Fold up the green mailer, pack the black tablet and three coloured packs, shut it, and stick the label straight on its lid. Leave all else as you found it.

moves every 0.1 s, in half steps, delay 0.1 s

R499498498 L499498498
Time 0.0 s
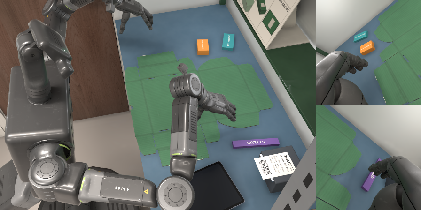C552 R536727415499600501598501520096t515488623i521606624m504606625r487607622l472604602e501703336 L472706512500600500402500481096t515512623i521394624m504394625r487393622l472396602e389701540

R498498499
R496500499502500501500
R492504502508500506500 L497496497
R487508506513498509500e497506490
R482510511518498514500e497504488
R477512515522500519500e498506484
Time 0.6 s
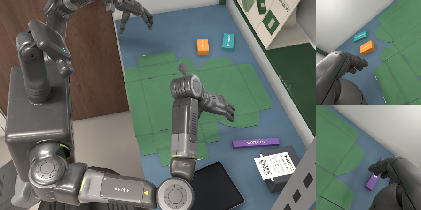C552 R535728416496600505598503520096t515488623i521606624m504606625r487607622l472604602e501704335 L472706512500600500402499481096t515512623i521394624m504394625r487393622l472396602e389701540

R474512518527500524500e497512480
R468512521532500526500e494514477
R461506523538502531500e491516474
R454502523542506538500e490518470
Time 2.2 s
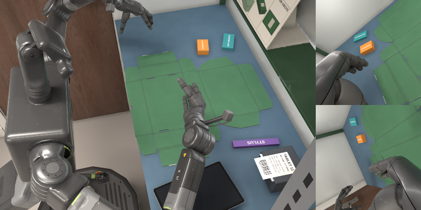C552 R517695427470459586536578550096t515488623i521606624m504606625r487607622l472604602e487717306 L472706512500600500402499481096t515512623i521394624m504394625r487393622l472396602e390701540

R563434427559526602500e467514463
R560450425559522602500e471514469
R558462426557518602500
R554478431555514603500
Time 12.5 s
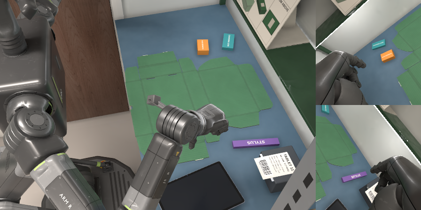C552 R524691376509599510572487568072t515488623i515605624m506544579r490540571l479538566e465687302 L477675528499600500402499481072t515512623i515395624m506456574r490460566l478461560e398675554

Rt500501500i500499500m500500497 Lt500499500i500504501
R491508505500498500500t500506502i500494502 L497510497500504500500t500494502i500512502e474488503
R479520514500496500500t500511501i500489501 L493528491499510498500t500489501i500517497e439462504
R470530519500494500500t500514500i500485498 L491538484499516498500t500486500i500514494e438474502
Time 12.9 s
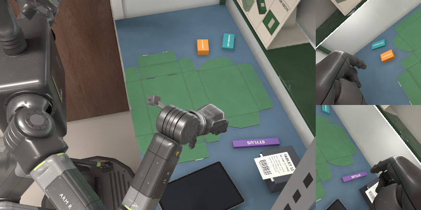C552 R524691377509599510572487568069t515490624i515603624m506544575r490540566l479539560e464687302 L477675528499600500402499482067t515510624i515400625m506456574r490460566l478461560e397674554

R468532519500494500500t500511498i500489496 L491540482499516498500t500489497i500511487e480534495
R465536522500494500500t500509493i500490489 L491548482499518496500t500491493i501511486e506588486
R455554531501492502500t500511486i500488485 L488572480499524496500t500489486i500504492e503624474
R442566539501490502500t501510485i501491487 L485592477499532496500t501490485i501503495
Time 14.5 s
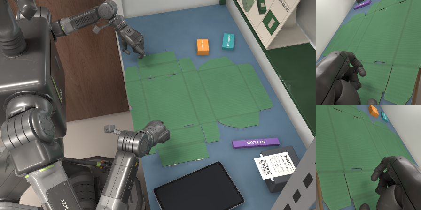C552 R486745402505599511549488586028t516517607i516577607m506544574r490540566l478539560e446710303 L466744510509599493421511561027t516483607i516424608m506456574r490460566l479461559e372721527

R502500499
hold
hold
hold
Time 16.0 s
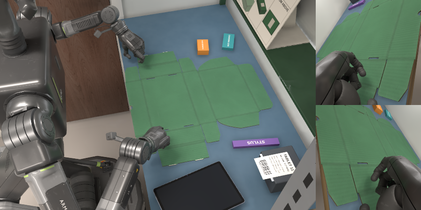C552 R486752401505599511548488587028t516517607i516577607m506544574r490540566l478539559e444711303 L466750511509599492423512563027t516483607i516424608m506456574r490460566l479461559e371722526

R502532499 L500530500
R502526501 L503524497
R501526502499500502500 L503522497
R501524504 L501522498
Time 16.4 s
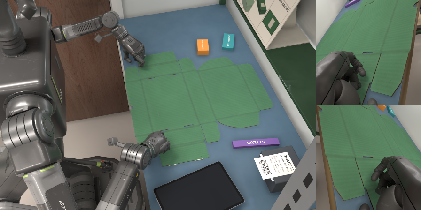C552 R487758401505599511548488587028t516517607i516577607m506544574r490540566l478539559e442712303 L466756512509599492424512563027t516483607i516424608m506456574r490460566l479461559e371724523

R502516508 L502516493
R502506514 L504508484
R499502519 L506500478
R498500521 L506500478
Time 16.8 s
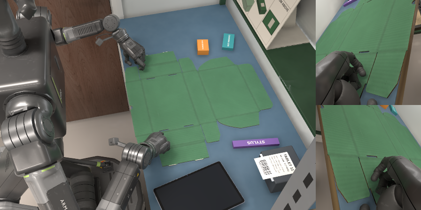C552 R486761403504599510548489587028t516517607i516577607m506544574r490540566l478539559e442715305 L466759510509599492424512563027t516483607i516424608m506456574r490460566l479461559e371725522

R498492517 L506490484
R499480513 L504478491
R499468511502500499500t503502499 L504468491
R499462511 L504466491t503498499
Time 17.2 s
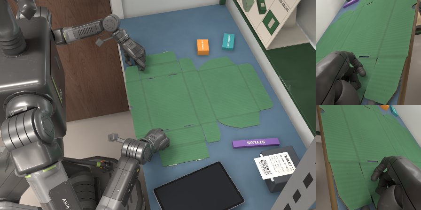C552 R486759405504599510548489587030t513515608i516577607m506544574r490540566l478539559e443717307 L467757507509599493424512563029t514484607i516424608m506456574r490460566l479461559e371725522

R496452522 L507454479
R492438539502502499500t505503498 L509440464500498500500t504497498
R491432558502508499500 L512436445499492498500
R491438573502514501500t507504498 L516444429498486501500t505496498e525516491
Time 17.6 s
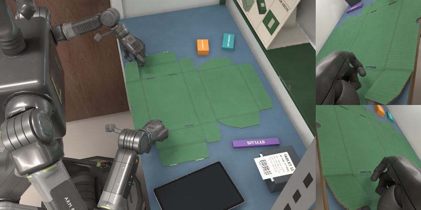C552 R485748409506599510549489587029t512516607i516577607m506544574r490540566l478539559e447717310 L468746503509599494423511563029t514484607i516424608m506456574r490460566l479461559e373723524

R492460583501518502500 L519464418496484501500e529528477
R493480589501518502500t506501499 L520484414498482501500e531534469
R492504585500520500500 L518510414498480501500e521540455
R493524579500522500500t501498500 L517530419498478501500t501503501e513546441
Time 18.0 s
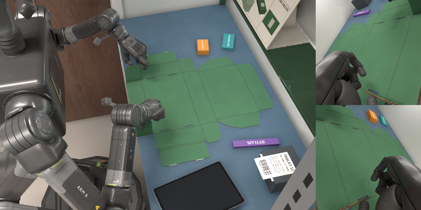C552 R483740425505599510558489581025t520520605i516577607m506544574r490540566l478539559e455726328 L471738488510599494417511554024t518479605i516424608m506456574r490460566l479461559e380727522

R491544571500522500500 L518550429499480498500t499504501
R492556560501518498500t498497501 L518554437499482498500t499503501
R490568548501512498500 L513564449499488498500t499503501
R493574535t497497500 L507570459t499502500
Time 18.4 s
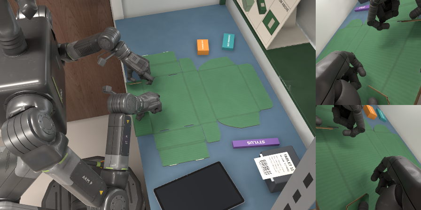C552 R481749439507599509568489572027t519518606i516577607m506544574r490540566l478539559e452734345 L474748474510599495410511542027t518482606i516424608m506456574r490460566l479461559e381735510

R496558522 L503556474t499501500
R498526509t498498500 Lt498501500
R501476496500496500500t499499500 L499478502500502500500t499501500
R501436487501492502500 L495436512500506500500
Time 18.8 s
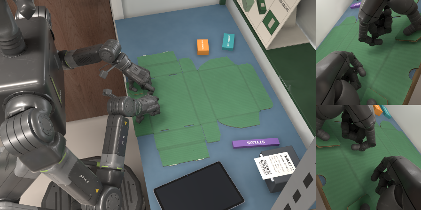C552 R480758443508599509569489571028t516517606i516577607m506544574r490540566l478539559e448737348 L475756470511599495410512542027t515483606i516424608m506456574r490460566l479461559e379738504

R506400478500490500500e547474497 L495398520499510498500e541486543
R507392473500490500500e556468499 L494388522500512500500t501500500
R530412467500490500500t500501500 L514408536501510502500t500499500
R561440458500490500500 L542434555501510502500t500499500
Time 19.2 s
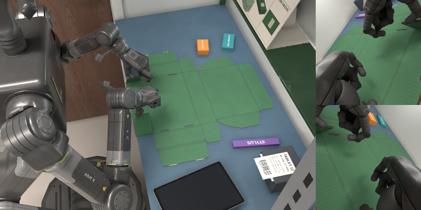C552 R481739439507599510564488576028t516517607i516577607m506544574r490540566l478539559e455733348 L474737474511599494413513547028t516483607i516424608m506456574r490460566l479461559e385735511

R587470453500490500500 L569466568500510500500
R595488455501490502500 L580486573500510500500
R600498456501490502500 L582496573500510500500e561478525
R604498455500490500500 L580500573500510500500
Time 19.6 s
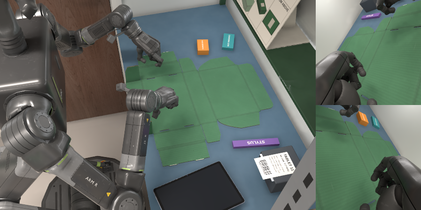C552 R498734430506599510559489580027t516518607i516577607m506544574r490540566l478539559e463725341 L487731488510599494416512553027t516483607i516424608m506456574r490460566l479461559e399730521

R604500455500490500500 L580504571500510500500
R600500456502492499500 L580504571500510500500
R572500468502494499500 L558504552
R533500483 L527500524
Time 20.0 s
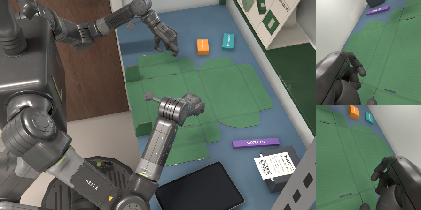C552 R519734422505599510553489584027t516518607i516577607m506544574r490540566l478539559e468718334 L503732503509599493420512559027t516483607i516424608m506456574r490460566l479461559e412724525

L502498501501500498500
R495496497499500498500
hold
hold
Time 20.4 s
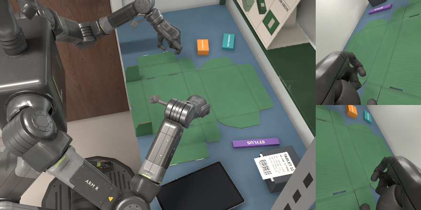C552 R521734420505599510552489584027t516518607i516577607m506544574r490540566l478539559e469717333 L505732504510599493421512560027t516483607i516424608m506456574r490460566l479461559e414723525

R500500500
R498500501 L498500499
L497500497
hold
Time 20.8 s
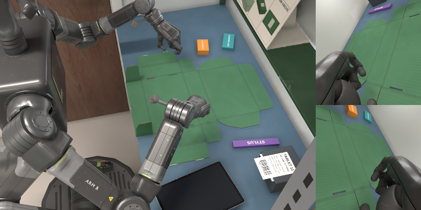C552 R521734421505599510552489584027t516518607i516577607m506544574r490540566l478539559e469717334 L505733504510599493420512559027t516483607i516424608m506456574r490460566l479461559e414723525

R498498499
hold
hold
R538502481500496500500 L531502529500504500500
R576512467500492500500 L562510558500508500500
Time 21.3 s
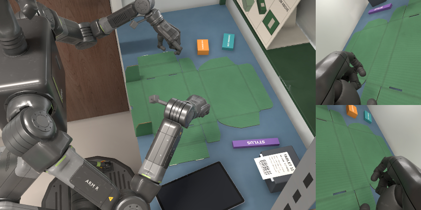C552 R521735421505599510552489585027t516518607i516577607m506544574r490540566l478539559e469717334 L505733504510599493421512560027t516483607i516424608m506456574r490460566l479461559e414723525

R595532461500490500500 L572528567500510500500
R585554468500490500500 L566550559500510500500
R567570473502492499500 L553564548500510500500
R549574480502492499500 L539566537501508498500
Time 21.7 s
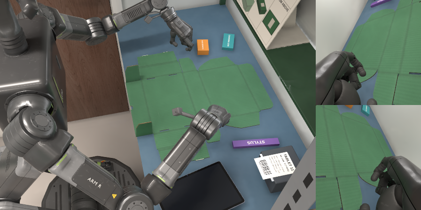C552 R539743414504599510546489588027t516518607i516577607m506544574r490540566l478539559e473714335 L519740517508599492425512565027t516483607i516424608m506456574r490460566l479461559e425718525

R529566486499494498500 L525562522501506498500
R514552492499494498500 L514552513502504499500
R505540496 L505542505502504499500
R499534498 L502534501
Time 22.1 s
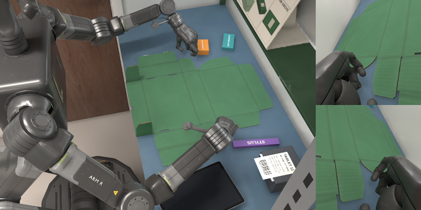C552 R545756411503599511542489590027t516518607i516577607m506544574r490540566l478539559e473716338 L524753521508599491428512568027t516483607i516424608m506456574r490460566l479461559e432716523

R498528501500498500500 L499530496502502499500
R498526501 L498526494500502500500
R500516500499498498500 L499516496
hold
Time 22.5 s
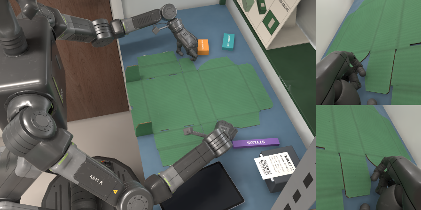C552 R545761412504599511541489590027t516518606i516577607m506544574r490540566l478539559e472717340 L524759521508599491429512570027t516482607i516424608m506456574r490460566l479461559e433717521

R498506499
Rt501499500
hold
R497504503 L501500496
R495504512 L501500487t500501500
R493504521502500501500t501499500 L502500479
